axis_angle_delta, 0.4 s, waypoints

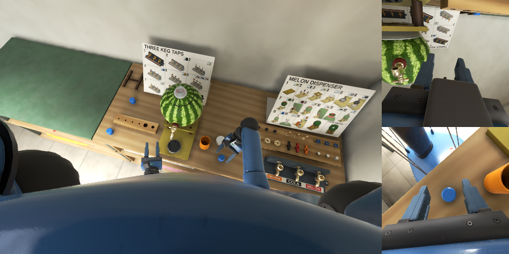R 330 -140 91, -41 36 -84, 66 75 0, 60. L 338 224 130, 97 19 -12, -17 98 14, 40. Base. Camera 90 5 962, 40 4 -91, 9 -100 0

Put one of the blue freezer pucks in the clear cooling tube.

right position: 0.2 -0.1 -5.7; rotation: 0.08 -0.37 0.93 0.8
left position: 0.0 0.0 0.0
base: 0.0 0.0 0.0
